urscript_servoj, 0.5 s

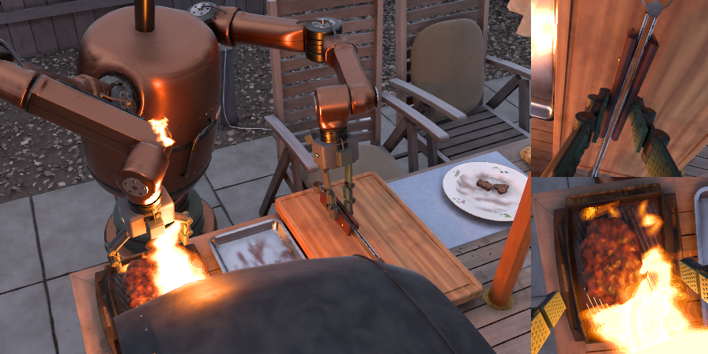R joints 39 136 -41 129 134 -71 48, 334 -498 167, -16 14 -98, 60 80 2, 138. L joints 102 22 -72 65 -93 77 -159, 654 -162 122, 21 -20 -96, 69 72 0, 29. Torso joints 255. Camera 904 -1222 1064, -31 73 -62, 93 38 -2
servoj([0.6795, 2.3740, -0.7100, 2.2509, 2.3407, -1.2382, 0.8325]) # right
rq_move(0) # right
servoj([1.7767, 0.3818, -1.2609, 1.1364, -1.6306, 1.3373, -2.7776]) # left
rq_move(202) # left
set_torso([0.255])

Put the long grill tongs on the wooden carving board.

servoj([0.6852, 2.3928, -0.7926, 2.2966, 2.3536, -1.1917, 0.9160]) # right
servoj([1.7334, 0.3802, -1.2805, 1.1172, -1.6514, 1.2964, -2.8059]) # left
rq_move(219) # left
